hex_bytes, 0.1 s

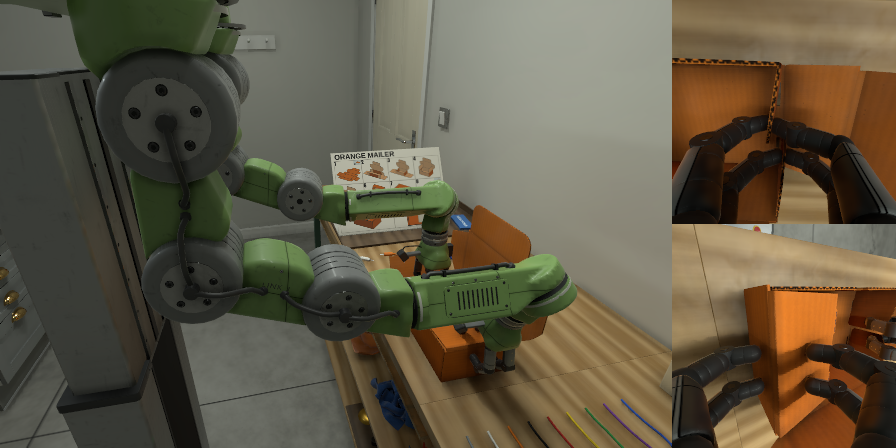R 269 536 577, -10 88 46, -19 -48 86, 39, tips 18 -28 130, 18 28 130, -18 28 130, -18 -28 130. L 226 554 779, 1 100 0, -21 0 98, 0, tips 18 -7 136, 18 -19 143, -18 -7 139, -18 6 139. Base. Camera 1464, -1 42 91, 100 2 0

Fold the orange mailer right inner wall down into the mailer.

7FF7FB82F8D27E37FEAF9800800800800800800800800800800800800800800800800800800FFF800800800800800800800800800800800800800800800
